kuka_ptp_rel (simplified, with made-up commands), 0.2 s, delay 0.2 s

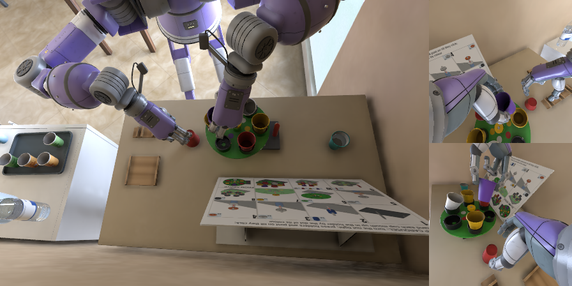R joints 106 62 -65 128 80 -65 45, 452 -104 112, -18 26 -95, 89 45 -5, 60, tips 15 9 124, 24 84 125, 6 84 125, -10 40 66. L joints -30 144 79 103 106 -63 52, 498 14 205, -33 -20 -92, -90 36 25, 38, tips 15 -17 124, 24 -70 125, 6 -70 125, -10 -40 64. Torso joints 313. Camera 782 16 721, -39 -4 -92, 20 97 -13

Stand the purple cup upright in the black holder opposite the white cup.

R: PTP_REL {A1 -0.06, A2 0.05, A3 -0.03, A4 -0.04, A5 -0.10, A6 0.20, A7 -0.38}
R: GRIP(60.9)
L: PTP_REL {A1 -2.00, A2 -0.25, A3 -1.41, A4 3.14, A5 -8.62, A6 4.43, A7 -3.68}
L: GRIP(34.7)
